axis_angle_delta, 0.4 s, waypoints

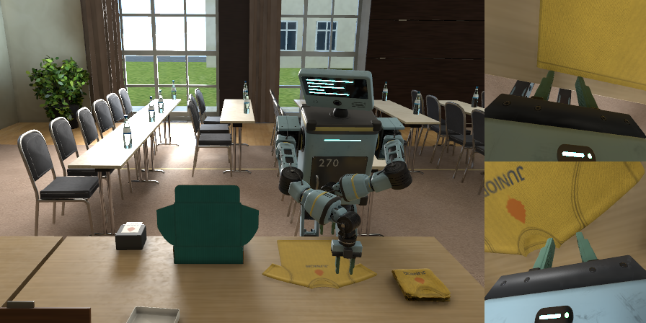R 556 -61 57, 0 -1 -100, 7 100 -1, 42. L 209 -62 54, -1 1 -100, 1 -100 -1, 42. Base. Camera 2015 -467 941, -96 0 -29, 0 100 1

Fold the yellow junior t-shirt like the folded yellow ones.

right position: 0.5 0.0 -1.9; rotation: 0.10 -0.08 0.99 4.0
left position: 0.0 -0.3 -1.7; rotation: -0.89 -0.44 -0.06 0.2
base: 0.0 0.0 0.0
